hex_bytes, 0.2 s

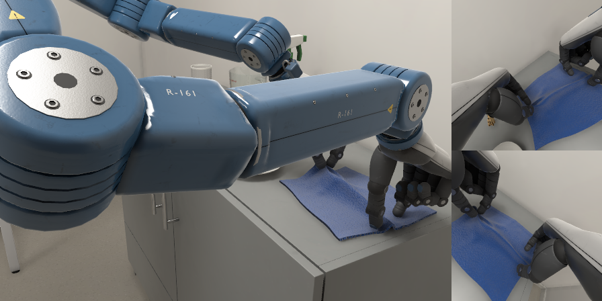R 290 389 672, -8 99 9, 82 1 57, 25, tips 21 34 177, 21 98 178, 9 62 105, -14 58 93, -30 55 84. L 209 360 841, 5 99 -11, -94 1 -33, 0, tips 22 -57 175, 23 -80 176, 9 -64 89, -14 -61 79, -31 -59 72. Camera 412, 0 37 93, 100 0 0

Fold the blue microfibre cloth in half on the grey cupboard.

800804803800800800F6E80D87C7E580A78D7E48007F37D98008007DA80D80D7DA800800800800800800FFF800800800800800800800800800800800800800800800
